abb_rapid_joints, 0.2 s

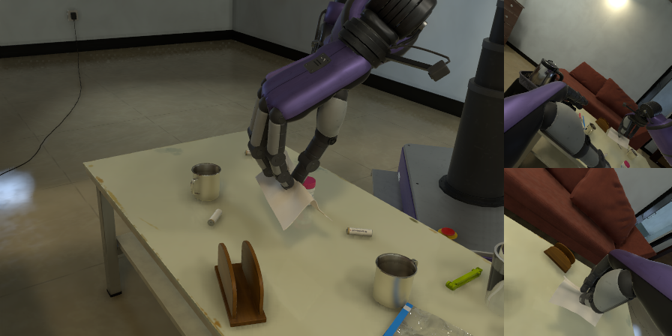R joints 12 12 -10 112 153 108 -124, 618 -496 142, -15 -9 -98, 49 -87 1, 0, tips 26 69 217, 36 93 217, 7 95 219, -22 96 213, -48 100 191. L joints 2 29 -22 111 93 -35 7, 575 57 277, -14 -96 -25, -98 17 -9, 168, tips 26 18 216, 37 -182 218, 7 -183 219, -22 -184 213, -49 -181 180. Torso joints 338. Camera 1414 -423 525, -89 -16 -43, -20 98 4
T_ROB_R: MoveAbsJ [12.4,11.8,-9.6,112.4,152.8,108.3,-123.6], vmax, fine, tool0;
T_ROB_R: g_MoveTo 0.0;
T_ROB_R: Set_thumb [26.3,68.9,217.3];
T_ROB_R: Set_index [36.4,92.6,217.3];
T_ROB_R: Set_middle [7.3,95.4,219.3];
T_ROB_R: Set_ring [-21.9,96.2,213.1];
T_ROB_R: Set_little [-48.1,99.5,191.1];
T_ROB_L: MoveAbsJ [2.0,28.5,-21.7,111.1,92.8,-35.0,7.2], vmax, fine, tool0;
T_ROB_L: g_MoveTo 168.0;
T_ROB_L: Set_thumb [26.3,18.5,216.2];
T_ROB_L: Set_index [36.9,-182.3,218.3];
T_ROB_L: Set_middle [7.0,-182.9,219.3];
T_ROB_L: Set_ring [-21.9,-184.0,212.8];
T_ROB_L: Set_little [-49.1,-180.7,180.0];
Set_torso [337.8];

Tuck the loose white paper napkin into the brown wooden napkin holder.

T_ROB_R: MoveAbsJ [18.2,9.5,-7.2,107.2,147.3,113.4,-133.4], vmax, fine, tool0;
T_ROB_R: Set_thumb [29.5,72.3,216.4];
T_ROB_R: Set_index [36.3,87.3,215.2];
T_ROB_R: Set_middle [7.3,95.6,219.4];
T_ROB_L: MoveAbsJ [2.1,28.5,-21.7,111.0,92.9,-35.0,7.2], vmax, fine, tool0;
